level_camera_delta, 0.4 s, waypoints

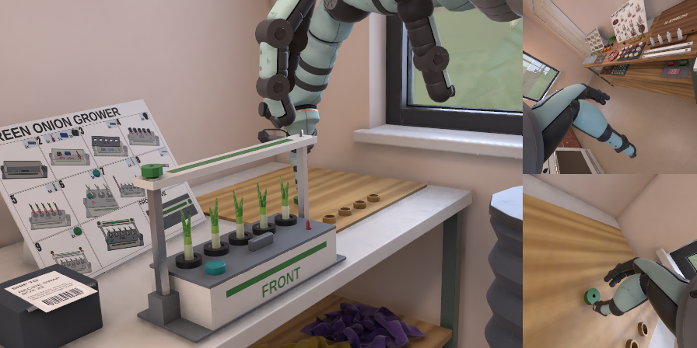R 72 361 1333, 0 100 0, 16 0 99, 38, tips 13 14 105, 20 65 106, 5 65 105. L 51 39 317, 0 100 0, 92 0 39, 81, tips 13 10 103, 18 -89 104, 3 -90 105. Base. Camera 421, -1 25 97, 100 5 0

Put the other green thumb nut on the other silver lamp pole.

R499536501501500500500t500500500i500501499m500501500 L500500500 B500500500
